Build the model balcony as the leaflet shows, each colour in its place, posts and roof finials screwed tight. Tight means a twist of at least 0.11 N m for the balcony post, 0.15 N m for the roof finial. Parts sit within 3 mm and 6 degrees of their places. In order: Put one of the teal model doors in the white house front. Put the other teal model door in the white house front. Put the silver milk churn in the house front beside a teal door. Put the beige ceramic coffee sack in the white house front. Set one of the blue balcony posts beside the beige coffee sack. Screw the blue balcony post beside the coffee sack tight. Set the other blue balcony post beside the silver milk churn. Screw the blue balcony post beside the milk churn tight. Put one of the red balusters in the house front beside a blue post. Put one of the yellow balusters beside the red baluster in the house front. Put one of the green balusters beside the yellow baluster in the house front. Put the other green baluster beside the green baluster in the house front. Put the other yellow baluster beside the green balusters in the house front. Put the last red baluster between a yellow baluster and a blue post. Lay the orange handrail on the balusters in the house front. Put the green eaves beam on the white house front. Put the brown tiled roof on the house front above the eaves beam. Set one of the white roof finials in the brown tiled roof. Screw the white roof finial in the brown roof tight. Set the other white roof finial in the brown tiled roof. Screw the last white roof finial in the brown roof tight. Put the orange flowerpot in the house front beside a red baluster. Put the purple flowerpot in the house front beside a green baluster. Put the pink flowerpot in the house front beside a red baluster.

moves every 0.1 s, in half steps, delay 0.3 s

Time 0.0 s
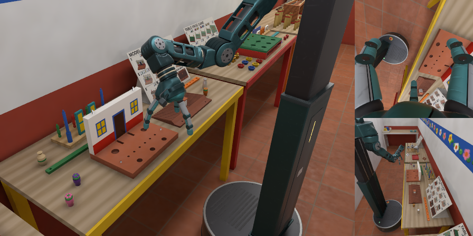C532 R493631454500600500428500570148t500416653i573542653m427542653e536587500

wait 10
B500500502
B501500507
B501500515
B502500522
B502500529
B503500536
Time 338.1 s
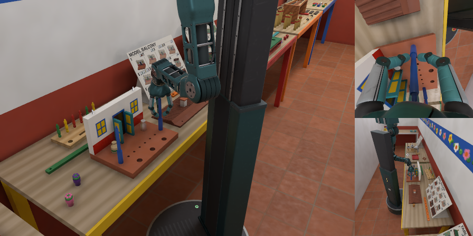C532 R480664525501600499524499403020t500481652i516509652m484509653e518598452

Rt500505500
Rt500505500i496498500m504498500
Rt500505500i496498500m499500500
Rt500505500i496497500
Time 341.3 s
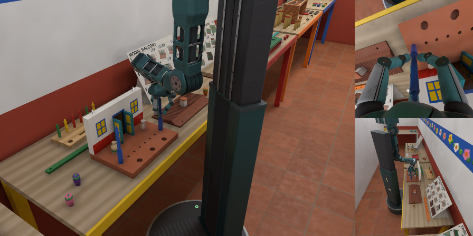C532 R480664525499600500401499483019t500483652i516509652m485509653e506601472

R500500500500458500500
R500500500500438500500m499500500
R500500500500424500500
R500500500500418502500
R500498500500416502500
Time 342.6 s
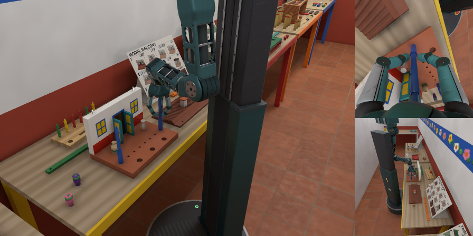C532 R480664525500600498500498400020t500482652i516509652m484509653e518599455

hold
Rt500503500i498499500m503498500
Rt500505500i496497500m505497500
Rt500505500
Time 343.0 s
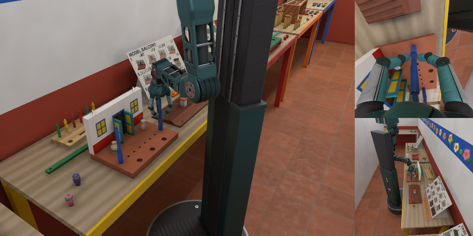C532 R480664525501600499525498403020t500482652i516509652m484509653e518598453

Rt500505500i495497500m505497500
Rt500505500i495497500m505497500
Rt500501500i498499499m503498499
Rt500504498i494497496m507496496
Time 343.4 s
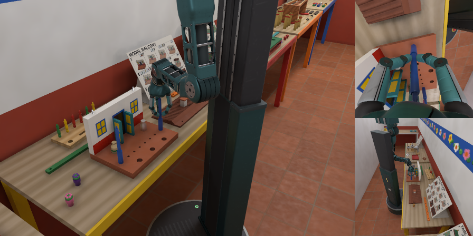C532 R480664525501600498525498403011t500486652i512507653m488507653e518598453

Rt500507495i490494493m511494493
R500500500500502500500t500509495i489493493m512493492
R500500500500518502500m511494493
R500500500500536500500t500508496
R500498500500552500500
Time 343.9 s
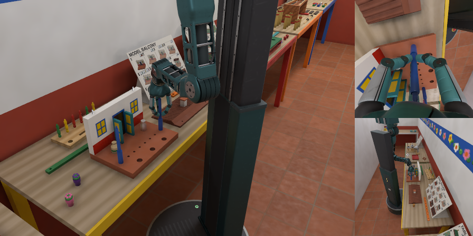C532 R480664525501600498525498403009t500487653i511507653m489506653e518598453

R500498502500564500500
R500500502500570500500
R500498500500572498500
R500498500500572498500
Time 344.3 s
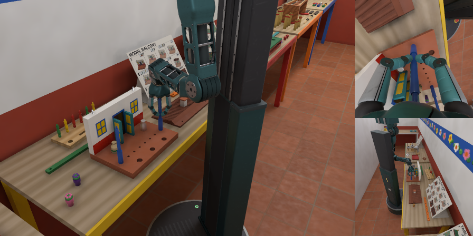C532 R480664525500600498501498400008t500488652i511506652m490506652e518599455

R498500500500572500500
R500498500500570500500
R500498500500570500500
R500498500500570500500
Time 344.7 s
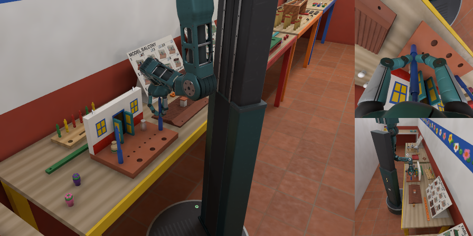C532 R480664525499600499450498414008t500488652i511506652m489506652e515600461

R500498500498568500500
R500498502498558500500
R500498500500544498500
R500498500500526498500
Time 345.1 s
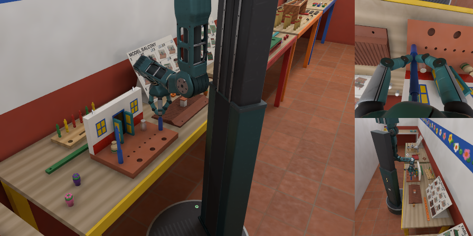C532 R480664525498600500413499451008t500488652i511506652m489506652e510601468

hold
hold
hold
hold
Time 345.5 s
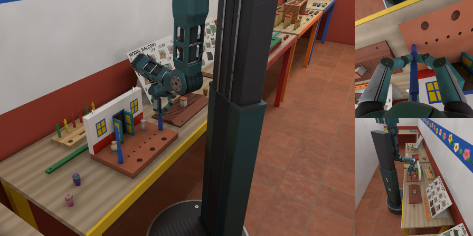C532 R480664525499600500401499483008t500488652i511506652m489506652e506601472

hold
R500496500
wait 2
Rt500506497i493495496m508495495
Rt500502499i497498499m503498499
Rt500499500i501500500m499500500
Rt500499500m499501500
Rt500498499i501501499m499501499
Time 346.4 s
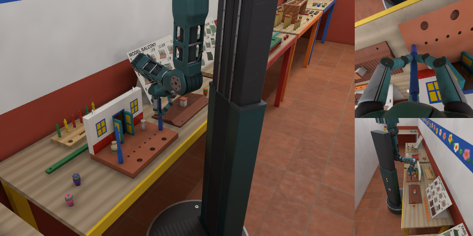C532 R480664525499600500401499483008t500488652i511506652m489506652e506601472

R500500500t500498499i502501499m498501499
Rt500496500i504502500m497502500
Ri503502500
R500500500500496500500m497502500
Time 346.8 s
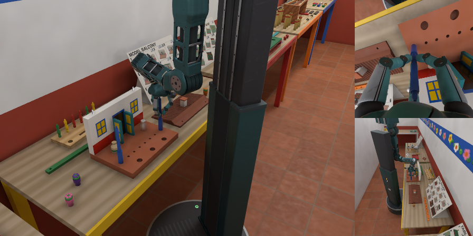C532 R480664525499600500401499484012t500486652i513507652m488507652e506601472

R500500500500478500500
R500500498500458500500t500499500
R500500500500438500500
R500500500500422500500
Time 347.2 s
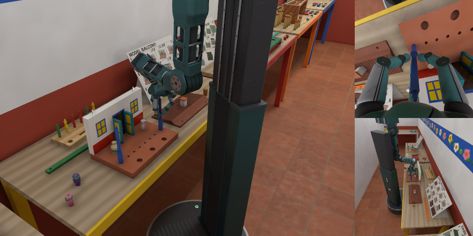C532 R480664526499600500402499480019t500482652i516509652m485509652e506601472

R500500500500416502500
R502500500500416502500
R502500500502416500500
R500500498502418500500
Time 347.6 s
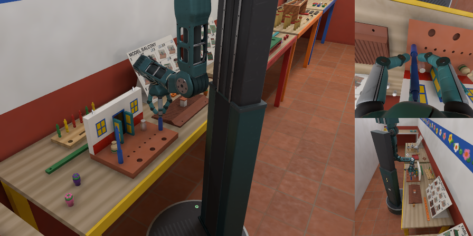C532 R480664525499600499424499435020t500482652i516509652m484509652e510601467

R500500498500418502500
R502500500500418502500
R502500500500430500500
R500500500502446500500
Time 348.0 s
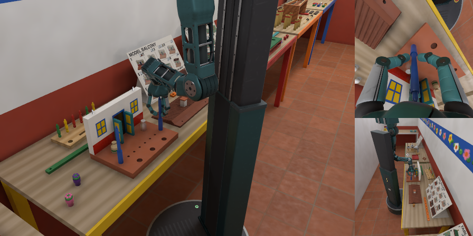C532 R480664525500600498477498403021t500481652i516509652m484510652e517599459

R500500500502470502500
hold
hold
Rt500502500i498499500m502499500
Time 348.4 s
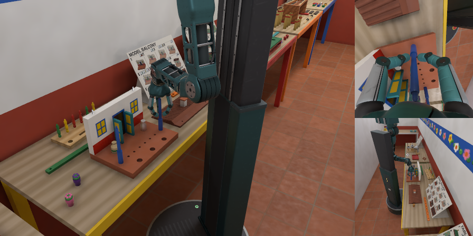C532 R480664525501600499524499403021t500481652i516509652m484510652e518598453

Rt500504500i496498500m504498500
hold
Rt500504500i496498500m504498500
Rt500504500i496498500m504498500
Rt500504500i496498500m504498500
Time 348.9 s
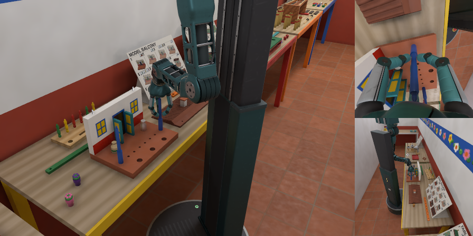C532 R480664525500600499525499403016t500484652i514508652m486508652e518598452

R500500500500502500500t500500499i499499499m501499499
R500500500500518500500t500503498i495497497m505497497
R500500500500536500500t500507496i491495494m509495494
R500500500500552498500t500509496i490494494m511494494
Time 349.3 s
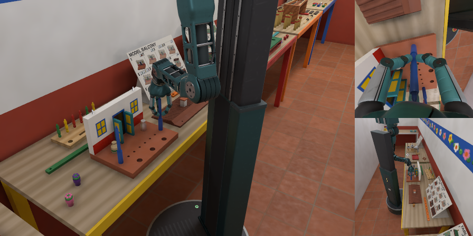C532 R480664525500600499525499403010t500487653i511507653m488507653e518598452

R500500502500564498500t500508496
R500498500500570500500
R500498500500572500500
R500500500500572500500
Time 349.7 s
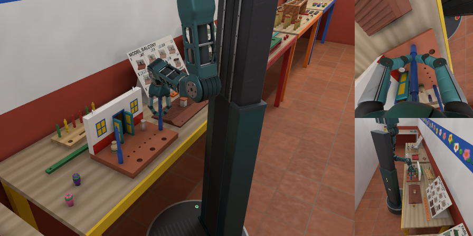C532 R480664525500600499494499400008t500488652i510506652m489506652e518598455

R500498500500570500500
R500498500500570500500
R500500502498570500500
R500500500498570500500
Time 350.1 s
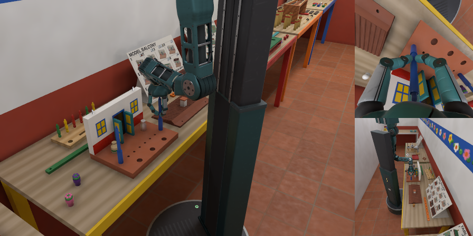C532 R480664525499600499444499417008t500488652i510506652m489506652e516600461

R500498500500568500500
R500498500500558498500
R500500500498546498500t500505498i493496496m507496496
R500498500498526500500t500502499i498499499m503498499
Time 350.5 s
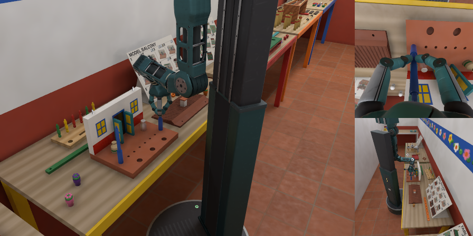C532 R480664525498600500410498457008t500488651i510506652m489506652e510601468

Rt500499500i501500500m499500500
Rt500499500i501501500m499501500
R500500500t500498500i501501500m498501500
Rt500498500i502501500m498501500
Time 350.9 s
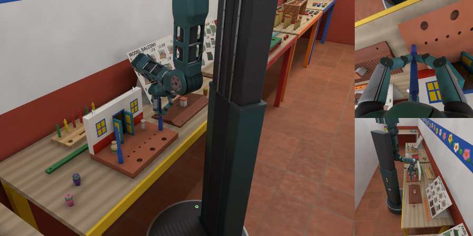C532 R480664525499600500401499484009t500487652i511506652m489507652e506601472

Rt500497500i502501500m498501500
Ri502501500m498501500
Rt500498500i502501500m498501500
Rt500498500i502501500
R500500500500496500500
R500500500500478500500
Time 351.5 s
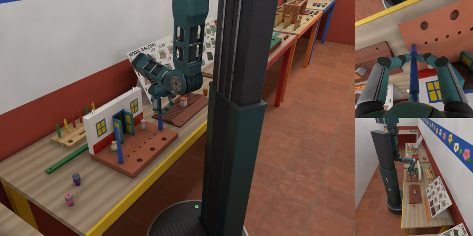C532 R480664525499600500401499483016t500483652i514508652m486508652e506601472

R500500498500458500500
R500500500500438500500m499500500
R500500500500424500500
R500500500502418500500
R500500500502416502500
